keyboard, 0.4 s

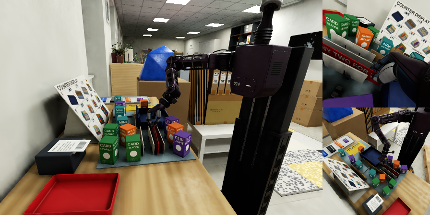R -28 332 736, -3 96 -27, -99 -6 -13, 0, tips 13 33 104, 20 44 105, 5 45 105, -8 33 52, -17 33 47. Base. Camera 386, 1 30 95, 100 -4 0

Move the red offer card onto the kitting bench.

> r16 s1 ring 0 0 -2 little -1 1 -2
